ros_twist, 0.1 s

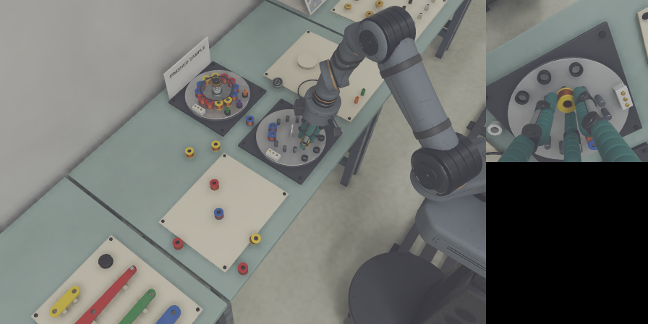R 534 13 921, 14 6 -99, -26 96 2, 27. Base. Camera 177 755 2035, 35 -42 -84, -79 -61 -2

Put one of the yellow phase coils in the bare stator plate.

twist: {linear: {x: 0.000, y: 0.002, z: -0.059}, angular: {x: 0.00, y: 0.00, z: 0.00}}
gripper: {position: 0.017}
cmd_vel: {linear: {x: 0.000, y: 0.000}, angular: {z: 0.00}}
